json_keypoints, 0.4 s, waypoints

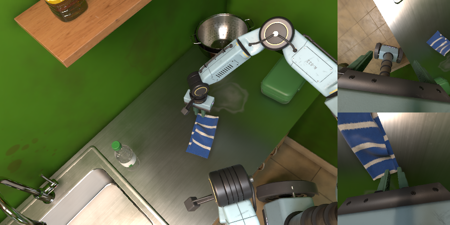R 473 -426 947, 2 2 -100, 89 -46 1, 20. L 422 -8 1187, 0 0 -100, 0 -100 0, 110. Camera 461 116 1910, 13 -50 -86, -99 1 -16
{"right": {"points": [470.8, -427.7, 1067.1, 454.9, -416.2, 947.0, 490.9, -434.9, 947.3]}, "left": {"points": [421.7, -8.1, 1306.6, 421.7, -73.1, 1186.5, 421.7, 56.9, 1186.6]}}

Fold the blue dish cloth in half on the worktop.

{"right": {"points": [491.6, -363.1, 1088.0, 481.1, -338.8, 969.1, 518.2, -358.5, 969.2]}, "left": {"points": [421.7, -7.7, 1306.6, 421.7, -72.7, 1186.6, 421.6, 57.3, 1186.6]}}
